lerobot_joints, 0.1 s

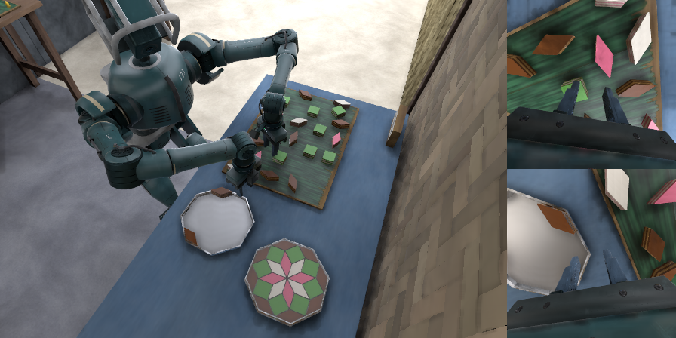R joints 110 18 -109 88 -71 79 -113, 477 -48 64, 0 -1 -100, 3 100 -1, 41. L joints 105 39 -100 106 -79 85 -44, 440 141 64, 0 -1 -100, -94 34 0, 41. Torso joints 254. Base. Camera 844 -456 902, -38 47 -80, 78 63 0
{"right_j1.pos": 109.7, "right_j2.pos": 18.0, "right_j3.pos": -109.0, "right_j4.pos": 88.1, "right_j5.pos": -70.6, "right_j6.pos": 78.9, "right_j7.pos": -113.3, "right_grip.pos": 37, "left_j1.pos": 104.5, "left_j2.pos": 38.6, "left_j3.pos": -100.4, "left_j4.pos": 105.6, "left_j5.pos": -79.4, "left_j6.pos": 85.4, "left_j7.pos": -44.2, "left_grip.pos": 37, "t1.pos": 254.4, "forward.pos": 0.0, "left.pos": 0.0, "turn_left.pos": 0.0}

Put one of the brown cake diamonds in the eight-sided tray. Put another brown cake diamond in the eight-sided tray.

{"right_j1.pos": 108.2, "right_j2.pos": 8.1, "right_j3.pos": -107.9, "right_j4.pos": 78.7, "right_j5.pos": -69.3, "right_j6.pos": 79.3, "right_j7.pos": -109.4, "right_grip.pos": 37, "left_j1.pos": 105.4, "left_j2.pos": 46.7, "left_j3.pos": -101.9, "left_j4.pos": 104.9, "left_j5.pos": -79.8, "left_j6.pos": 86.9, "left_j7.pos": -49.2, "left_grip.pos": 37, "t1.pos": 253.8, "forward.pos": 0.0, "left.pos": 0.0, "turn_left.pos": 0.0}
